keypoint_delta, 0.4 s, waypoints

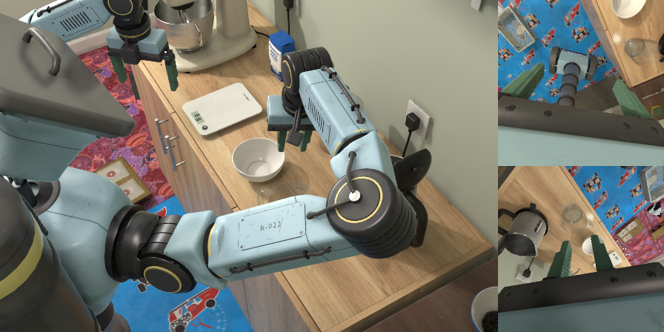R 25 807 763, -12 98 14, -99 -12 -6, 32. L -273 772 940, 0 100 0, 96 0 -30, 110. Camera 2056, -5 75 66, 100 7 0

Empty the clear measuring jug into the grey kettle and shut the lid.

R508560479462482563473485521 L500500500
